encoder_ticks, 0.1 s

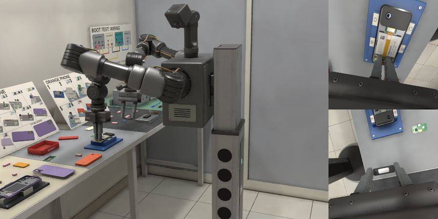R joints 109 26 -105 131 -56 2 -68, 406 -77 895, 3 33 -94, 99 -11 0, 51. L joints 110 15 -116 115 -69 9 -89, 460 142 851, 1 9 -100, -99 11 0, 8. Torso joints 630. Base. Camera -379 1645 1396, 31 -92 -24, -95 -32 -3
3290,2341,850,3535,1416,2069,1272,51,3303,2219,729,3358,1267,2153,1035,8,630,0,0,2048

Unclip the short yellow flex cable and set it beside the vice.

3290,2341,850,3534,1416,2069,1272,35,3308,2221,732,3357,1265,2161,1032,0,630,0,0,2048
